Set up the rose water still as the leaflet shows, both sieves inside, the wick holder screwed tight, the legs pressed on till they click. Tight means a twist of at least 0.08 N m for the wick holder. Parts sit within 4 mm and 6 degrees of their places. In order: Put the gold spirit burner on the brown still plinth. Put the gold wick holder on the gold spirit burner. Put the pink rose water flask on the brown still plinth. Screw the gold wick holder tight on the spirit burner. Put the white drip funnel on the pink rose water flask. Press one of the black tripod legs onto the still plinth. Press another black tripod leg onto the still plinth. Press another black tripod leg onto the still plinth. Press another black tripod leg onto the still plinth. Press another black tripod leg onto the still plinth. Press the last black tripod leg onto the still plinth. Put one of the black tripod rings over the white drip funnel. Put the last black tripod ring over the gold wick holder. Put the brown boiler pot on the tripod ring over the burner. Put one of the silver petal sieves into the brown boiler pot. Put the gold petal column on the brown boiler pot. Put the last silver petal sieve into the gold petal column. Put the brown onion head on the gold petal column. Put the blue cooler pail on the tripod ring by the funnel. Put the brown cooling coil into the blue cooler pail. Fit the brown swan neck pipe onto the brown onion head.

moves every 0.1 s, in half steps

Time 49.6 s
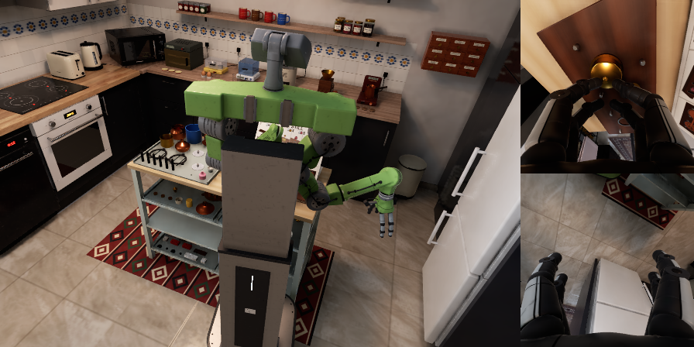C535 R647746519510599501489500599126t518426647i518574647m482574647r482426647e569705511 L536760615512597478573506568014t518515648i518485647m482488647r482511646e492695565

L486514496514612473500t501499499i500506498
L486516501514612473500t501497499i500507499
L488518504511612474500i500508499
L490518505511612474500t500498499i500507500
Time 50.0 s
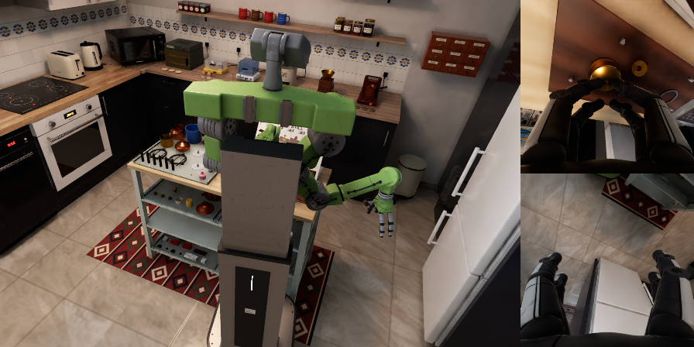C535 R646746519510599501489500599126t518426647i518574647m482574647r482426647e569705511 L532760615512597479599487496009t518513647i518488645m482488647r482511646e490693563

L490518505511612474500i500505501
L492518505510604476500
L494516506510588480500i500499503
L497514505507562485500i500497503
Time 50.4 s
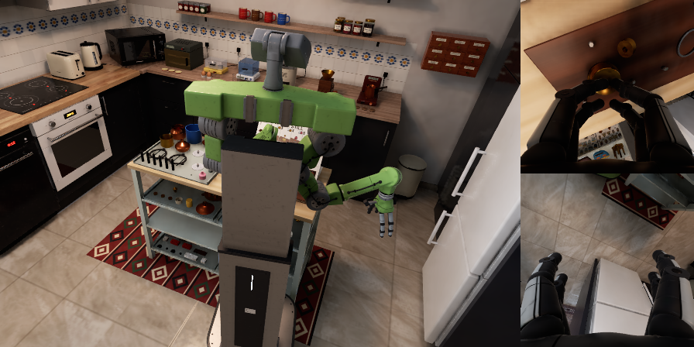C535 R647746519510599501489500599126t518426647i518574647m482574647r482426647e569705511 L530761616513597479569476432001t518512646i518495644m482488647r482511646e489692564

L501512503501532494500i500495504
L503512499i500493504
Li500492504
Li500490504
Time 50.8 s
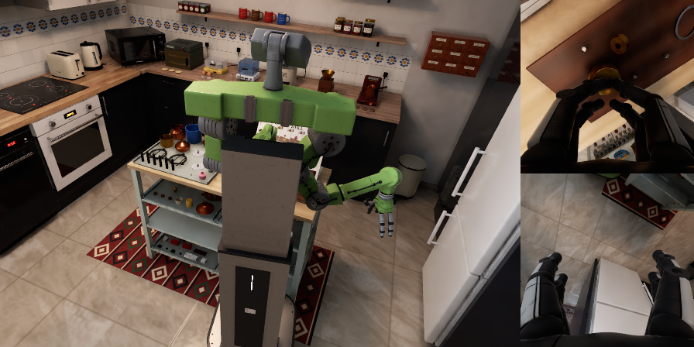C535 R647746519510599501489500599126t518426647i518574647m482574647r482426647e569705511 L529761617513597479558475423002t518512646i518495645m482488647r482511646e489691564

L503508499i500489504
L501498503i500488504
L500492504t500505500i500482504m500495500r500506500
L501496505t500510500i500476503m500489500r500511500
